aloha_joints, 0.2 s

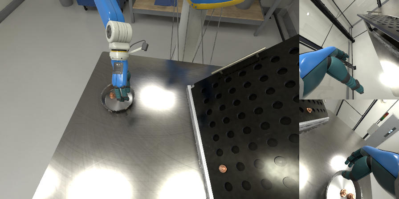R joints -28 76 16 109 -129 46 -134, 455 -550 109, 13 4 -99, 89 -44 10, 23, tips 15 28 124, 24 65 125, 7 66 125. L joints 68 71 -36 115 71 -93 54, 558 213 370, 0 0 -100, -100 0 0, 96, tips 15 12 123, 21 -106 124, 4 -106 125. Torso joints 680. Base. Camera 811 -548 640, -50 13 -86, 26 96 -1
[1.195, 1.233, -0.634, 2.008, 1.246, -1.622, 0.949, 1.00, 0.015, 0.012, 0.123, 0.021, -0.106, 0.124, 0.004, -0.106, 0.125, -0.496, 1.330, 0.279, 1.910, -2.249, 0.795, -2.334, 0.24, 0.015, 0.028, 0.124, 0.024, 0.065, 0.125, 0.007, 0.066, 0.125, 0.680, 0.000, 0.000, 0.000]

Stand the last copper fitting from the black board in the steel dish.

[1.196, 1.235, -0.632, 2.010, 1.248, -1.623, 0.949, 1.00, 0.015, 0.012, 0.123, 0.021, -0.106, 0.124, 0.004, -0.106, 0.125, -0.255, 1.336, 0.106, 1.842, -2.193, 0.817, -2.295, 0.24, 0.015, 0.027, 0.124, 0.024, 0.066, 0.125, 0.007, 0.067, 0.125, 0.679, 0.000, 0.000, 0.000]
